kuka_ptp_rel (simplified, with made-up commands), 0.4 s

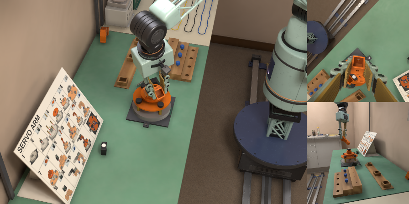R joints -50 45 70 -6 79 -78, 608 628 244, -8 -25 -96, 76 61 -22, 33. Torso joints 55. Base. Camera 426 1780 1339, 12 -70 -71, -98 -20 4

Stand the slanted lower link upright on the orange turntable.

PTP_REL {A1 5.90, A2 -1.25, A3 1.10, A4 9.17, A5 1.33, A6 -19.52}
GRIP(21.7)
